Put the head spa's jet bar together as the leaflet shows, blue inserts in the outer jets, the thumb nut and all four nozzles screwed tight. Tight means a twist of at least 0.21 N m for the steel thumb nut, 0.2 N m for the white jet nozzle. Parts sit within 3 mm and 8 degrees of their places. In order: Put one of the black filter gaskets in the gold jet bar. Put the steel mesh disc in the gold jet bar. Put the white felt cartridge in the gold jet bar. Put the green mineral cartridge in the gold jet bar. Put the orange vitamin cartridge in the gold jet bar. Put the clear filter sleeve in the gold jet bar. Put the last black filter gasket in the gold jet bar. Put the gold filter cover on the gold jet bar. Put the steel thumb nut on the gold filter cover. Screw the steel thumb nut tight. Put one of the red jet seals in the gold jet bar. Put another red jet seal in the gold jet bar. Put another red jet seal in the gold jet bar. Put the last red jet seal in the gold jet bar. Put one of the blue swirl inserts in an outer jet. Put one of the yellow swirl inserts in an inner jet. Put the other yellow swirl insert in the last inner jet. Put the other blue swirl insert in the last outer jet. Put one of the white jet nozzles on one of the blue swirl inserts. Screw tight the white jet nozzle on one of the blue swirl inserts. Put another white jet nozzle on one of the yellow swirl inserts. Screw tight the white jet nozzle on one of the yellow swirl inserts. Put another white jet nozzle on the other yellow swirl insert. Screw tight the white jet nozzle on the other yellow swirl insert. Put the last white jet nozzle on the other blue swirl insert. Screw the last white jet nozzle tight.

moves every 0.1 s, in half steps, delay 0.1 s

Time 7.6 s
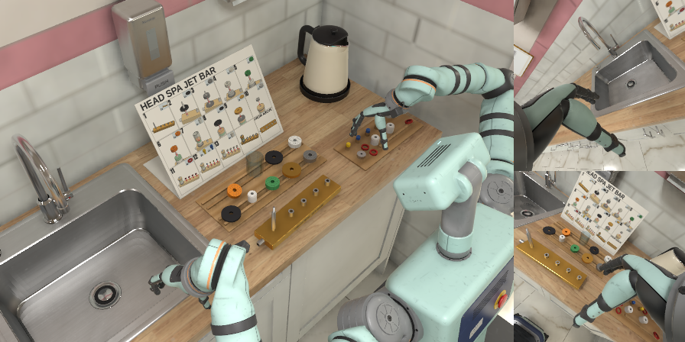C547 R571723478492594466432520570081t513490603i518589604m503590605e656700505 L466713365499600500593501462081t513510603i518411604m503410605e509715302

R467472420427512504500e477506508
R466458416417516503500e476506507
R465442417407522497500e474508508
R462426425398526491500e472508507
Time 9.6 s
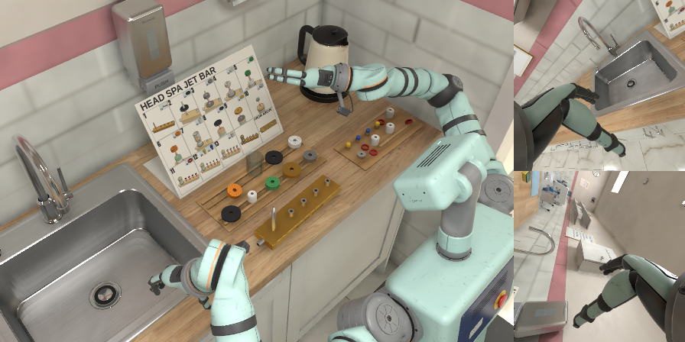C547 R515674481416525549447441439081t513490603i518589604m503590605e623706507 L466713365499600500593501462081t513510603i518411604m503410605e509715302

R504572507429528455500e463504491
R505586497433526450500e462504489
R507588484440522447500e458508487
R514578476450518448500e463506487
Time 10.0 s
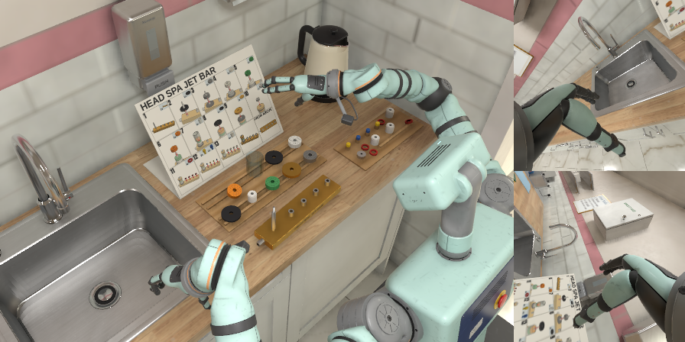C547 R516695482447578533416447492081t513490603i518589604m503590605e613707505 L466713365499600500593501462081t513510603i518411604m503410605e509715302

R519566473459514452500e467504486
R522554474468512459500e467506486
R523542476475510464500e473506488
R522532478482506469500e478504489
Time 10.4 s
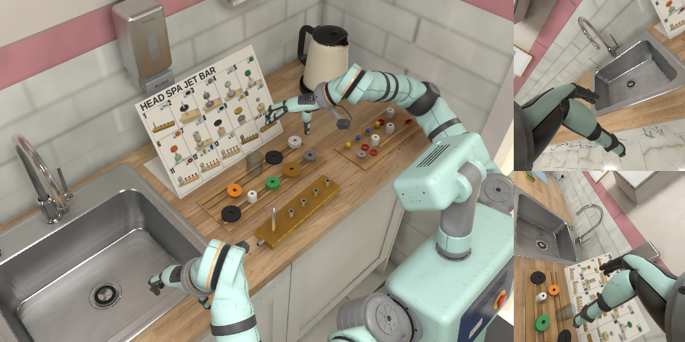C547 R520710476477597512404476512081t513490603i518589604m503590605e608708503 L466713365499600500593501462081t513510603i518411604m503410605e509715302

R517524481486504476500e481502490
R514516485489504481500e482506492
R511508491493502488500
R507502496497500495500
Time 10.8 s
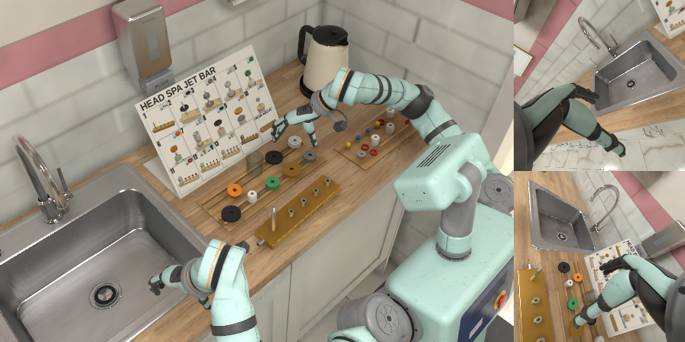C547 R524716472497600501402497518081t513490603i518589604m503590605e604709501 L466713365499600500593501462081t513510603i518411604m503410605e509715302

R506498499
hold
hold
hold
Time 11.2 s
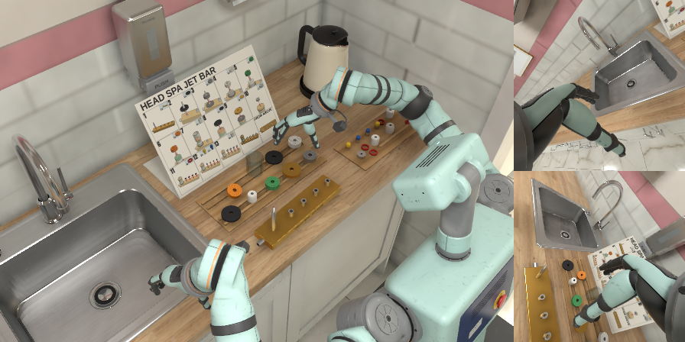C547 R525717471499600500402499518081t513490603i518589604m503590605e604709501 L466713365499600500593501462081t513510603i518411604m503410605e509715302

hold
hold
R504494500
R506494499
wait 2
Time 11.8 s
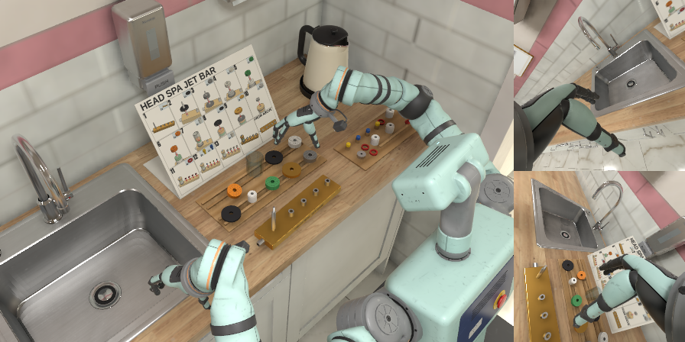C547 R525716471499600500402499518081t513490603i518589604m503590605e604709501 L466713365499600500593501462081t513510603i518411604m503410605e509715302

hold
Rm500498500
Ri498500500m500483498
Ri496500500m500460486
Ri496500500m501452466
Ri497500500m502466461
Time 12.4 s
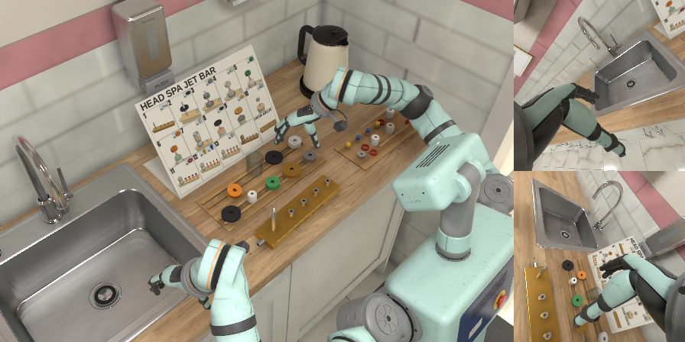C547 R525716471499600500402499518072t513490603i515589604m503560598e604709501 L466713365499600500593501462081t513510603i518411604m503410605e509715302

Rm502486471
hold
hold
R488504500497500499500t500501500i500499500
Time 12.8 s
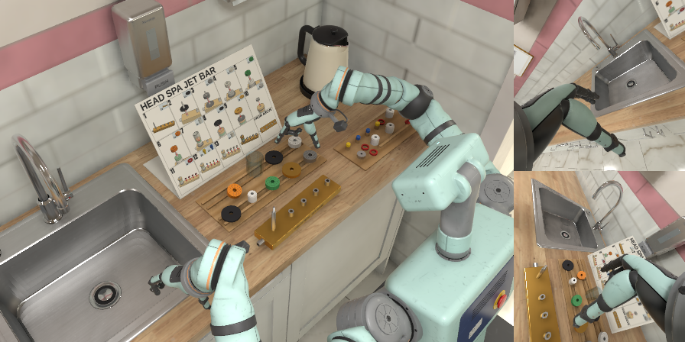C547 R525716471499600500402499518061t513490603i513589604m505537563e604709501 L466713365499600500593501462081t513510603i518411604m503410605e509715302

R473514497496500500500t500505501i500495501
R459536496489500501500t500520504i500480504m500500498
R450556493486500503500t500508502i500492502m499500500
R447566491484500504500t500514502i500487502m500500498
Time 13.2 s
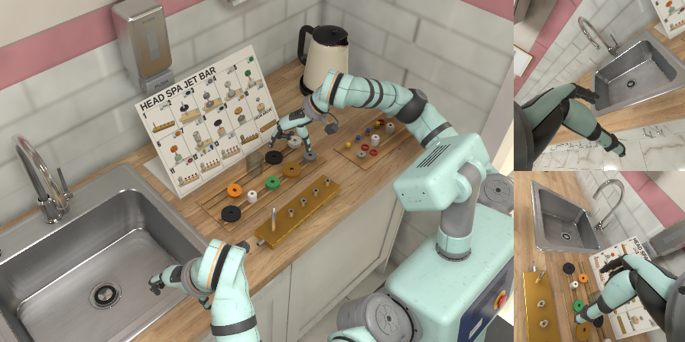C547 R518723470499600494402501517045t513500606i513578607m506537562e598715499 L466713365499600500593501462081t513510603i518411604m503410605e509715302

R446570489484500504500t500496499i500505499m500500501
R445570492484500504500t500506500i500494500m500500499
R444570495484500504500t501517499i501482499m500500497
R444574495485502506500t501527498i501473498m500500497
